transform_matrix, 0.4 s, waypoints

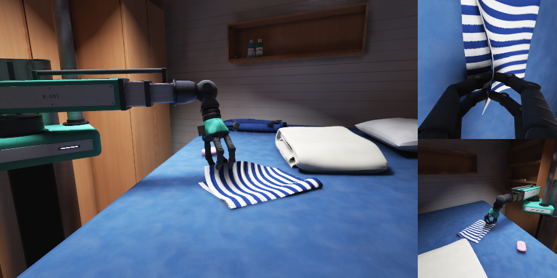R 413 510 53, 41 -5 -91, 90 -12 41, 1, tips 18 0 142, 18 17 142, -18 9 140, -18 -8 140. Camera 1011 84 298, -82 53 -21, 54 84 -2
matrix: 0.129 0.905 0.406 0.413 0.992 -0.118 -0.053 0.510 0.000 0.410 -0.912 0.053; gripper: 0.001; thumb: 0.018 0.000 0.142; index: 0.018 0.017 0.142; middle: -0.018 0.009 0.140; ring: -0.018 -0.008 0.140

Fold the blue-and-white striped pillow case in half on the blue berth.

matrix: 0.129 0.906 0.402 0.413 0.992 -0.118 -0.052 0.510 0.000 0.406 -0.914 0.052; thumb: 0.018 0.007 0.138; index: 0.018 0.011 0.141; middle: -0.018 0.004 0.138; ring: -0.018 -0.004 0.138
